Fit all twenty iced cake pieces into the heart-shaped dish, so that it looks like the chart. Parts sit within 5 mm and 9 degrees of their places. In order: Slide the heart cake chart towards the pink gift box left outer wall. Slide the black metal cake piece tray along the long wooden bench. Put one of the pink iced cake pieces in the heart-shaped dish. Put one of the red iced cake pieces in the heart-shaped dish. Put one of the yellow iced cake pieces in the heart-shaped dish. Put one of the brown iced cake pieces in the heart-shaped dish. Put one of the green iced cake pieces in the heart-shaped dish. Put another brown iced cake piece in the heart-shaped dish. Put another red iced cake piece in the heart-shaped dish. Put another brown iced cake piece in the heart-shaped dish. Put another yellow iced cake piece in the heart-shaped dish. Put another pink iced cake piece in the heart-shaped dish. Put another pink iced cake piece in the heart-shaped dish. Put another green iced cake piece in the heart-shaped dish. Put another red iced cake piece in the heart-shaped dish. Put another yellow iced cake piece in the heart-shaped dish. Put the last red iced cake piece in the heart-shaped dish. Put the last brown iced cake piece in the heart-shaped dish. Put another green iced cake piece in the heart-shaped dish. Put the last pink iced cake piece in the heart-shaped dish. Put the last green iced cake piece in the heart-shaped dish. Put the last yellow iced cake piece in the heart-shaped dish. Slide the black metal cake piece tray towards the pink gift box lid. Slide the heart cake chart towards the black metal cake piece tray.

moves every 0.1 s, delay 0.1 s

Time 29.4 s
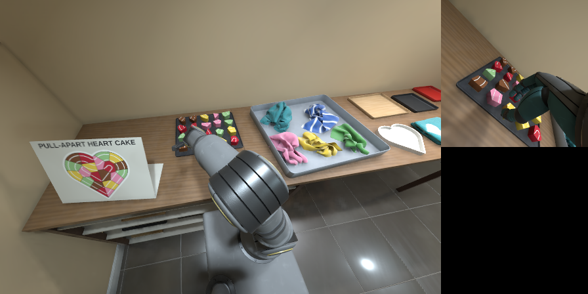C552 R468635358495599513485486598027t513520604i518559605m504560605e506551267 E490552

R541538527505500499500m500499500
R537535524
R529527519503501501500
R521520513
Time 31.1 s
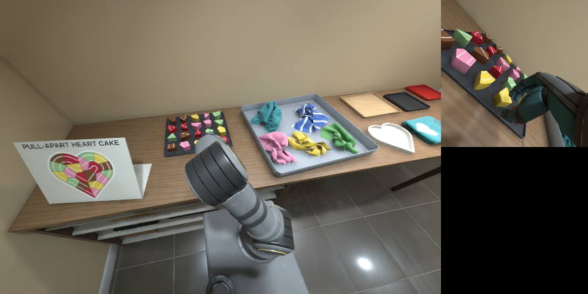C552 R484651369496598520485480597027t513519604i518558605m504559605e493558277 E490552

B477489500
B463480500
B454475500
B451473500
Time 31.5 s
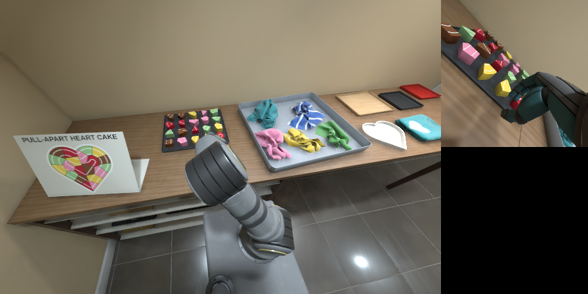C552 R485651368496598520485480597027t513519604i518558605m504559605e494558278 E490552

B456476500
B466482500
B481490500
hold
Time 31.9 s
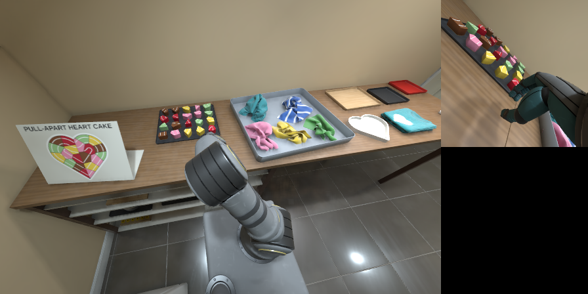C552 R484650369496598520485479597027t513519604i518558605m504559605e493558279 E490552

hold
hold
hold
hold
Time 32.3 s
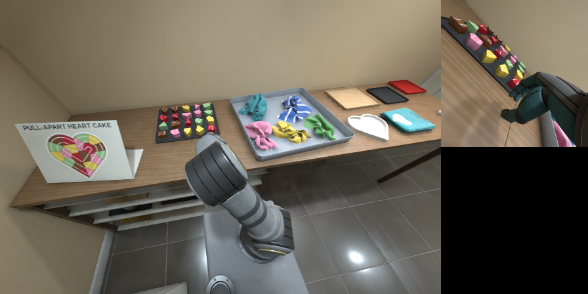C552 R484651369496598520485480597027t513519604i518558605m504559605e495558277 E490552

hold
R500500501
R498501504t500503500i500498500
R494502508499500500500t500507499i500496499m500498500
R486504516498500500500t500501500i500499500m499500500
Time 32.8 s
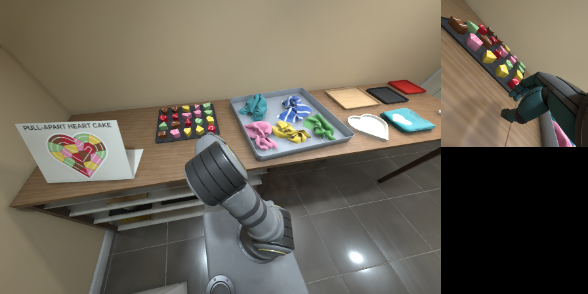C552 R484651369496598520485480597025t513521604i518557605m504559605e495558277 E490552

R478506524497500500500t500506499i500496500m500498500
R470508532496500499500t500500501i500500501
R465510538496500499500t500503500i500499500
R462510541495500499500t501511497i500493498m500496499
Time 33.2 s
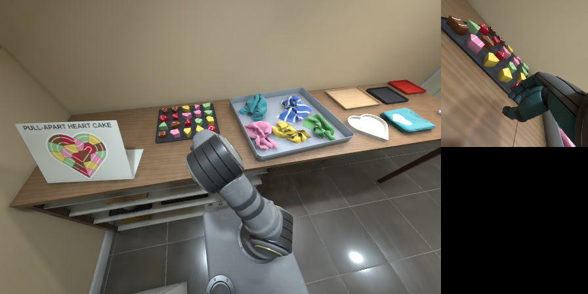C552 R477653376497599517485483597019t513524604i518555605m504557605e494560283 E490552

R461510543495500500500t500502500i500497500m500496500
R460511543495499500500m500496501
R461513542495499500500t499500500i500499500m500500501
R468521535t501510497i500493498m500498499
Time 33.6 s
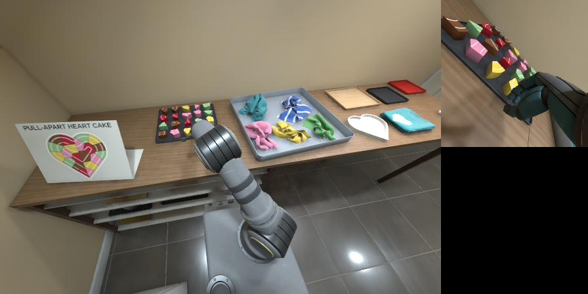C552 R465656389498599511484489598012t513528604i518552605m504553605e496567297 E490552

R477527526t501500500i500499500m500499500
R487528515t500502499i500498499m500497499
R493523508t499494502i500504501m500499500
R497515504500500500500
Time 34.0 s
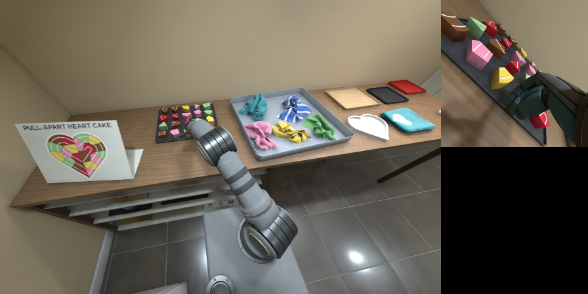C552 R458664397498600508484492598005t513532603i518548604m504551605e495578307 E490552

hold
hold
hold
hold
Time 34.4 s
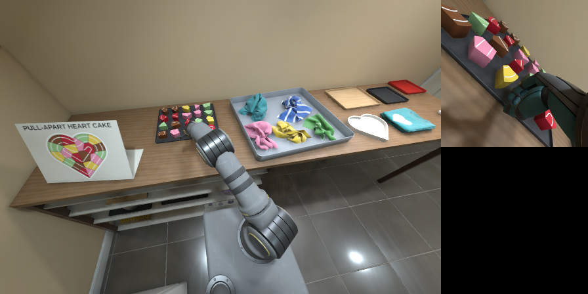C552 R457667398499600508484492598011t512528604i518551605m504551605e493581308 E490552

R501499500
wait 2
R501500500
R501501500
R501502501
R501503501
R501503501
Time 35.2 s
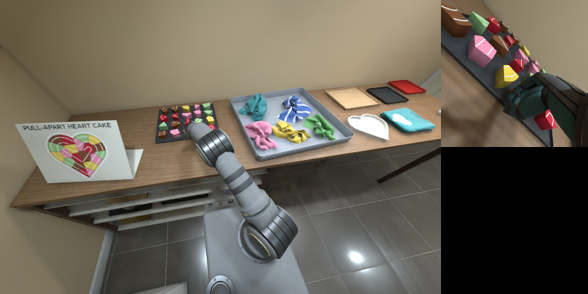C552 R457667398499600508484492598011t512528604i518551605m504551605e493581308 E490552

R501503500500500501500
R501503500
R501503500
R501503501
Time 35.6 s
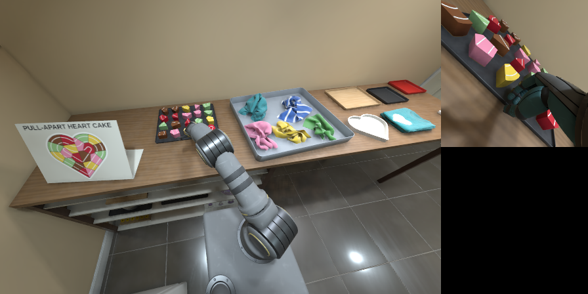C552 R457668398498600508484491598011t512528604i518551605m504551605e493582309 E490552

R501503501
R501503501
R501503500
R501503500
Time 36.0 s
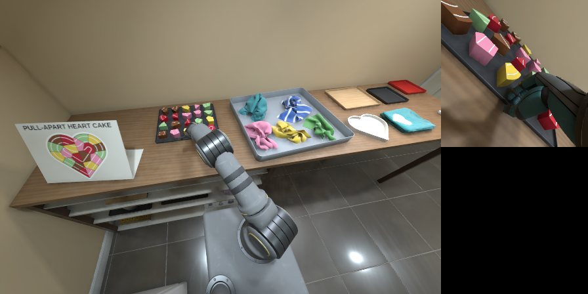C552 R457669398498600508484491598011t512528604i518551605m504551605e493583309 E490552

R501503500
R501503500
hold
hold
